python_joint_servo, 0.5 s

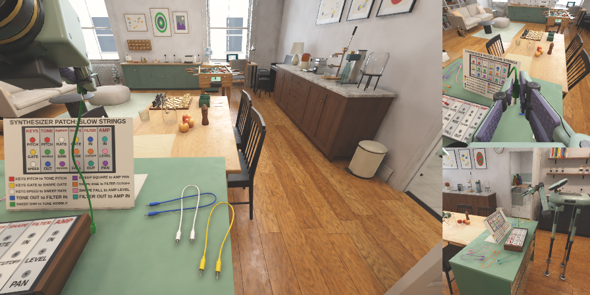R joints -95 106 18 118 90 104 -48, 533 204 446, 84 31 -45, 35 -94 0, 11. Torso joints 587. Base. Head -1 31. Camera 246 -2 490, 86 -2 -51, -2 -100 0
arm.servo_j([-1.653, 1.846, 0.306, 2.057, 1.570, 1.813, -0.840])
arm.gripper.move(0.011)
torso.move(0.587)
base.move(0.000, 0.000, 0.000)
head.move(-0.023, 0.541)

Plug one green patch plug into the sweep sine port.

arm.servo_j([-1.699, 1.831, 0.221, 2.102, 1.556, 1.939, -0.892])
arm.gripper.move(0.000)
